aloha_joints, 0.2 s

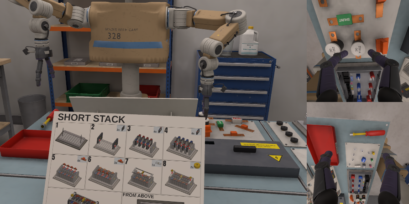R joints 124 46 -127 118 -69 15 -24, 345 -329 226, 0 0 -100, -100 0 0, 126, tips 0 -74 146, 0 74 147. L joints 93 61 -121 110 -61 -9 -43, 312 397 74, 0 0 -100, 100 0 0, 51, tips 0 34 146, 0 -33 147. Torso joints 627. Base. Camera 1538 267 537, -94 -8 -32, -9 100 1
[1.616, 1.059, -2.118, 1.918, -1.073, -0.152, -0.756, 0.40, 0.000, 0.034, 0.146, 0.000, -0.033, 0.147, 2.165, 0.807, -2.225, 2.057, -1.207, 0.258, -0.411, 1.00, 0.000, -0.074, 0.146, 0.000, 0.074, 0.147, 0.627, 0.000, 0.000, 0.000]

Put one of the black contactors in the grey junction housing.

[1.562, 1.037, -2.125, 1.875, -1.024, -0.169, -0.788, 0.41, 0.000, 0.035, 0.146, 0.000, -0.034, 0.147, 2.165, 0.807, -2.225, 2.057, -1.207, 0.259, -0.411, 1.00, 0.000, -0.074, 0.146, 0.000, 0.074, 0.147, 0.627, 0.000, 0.000, 0.000]
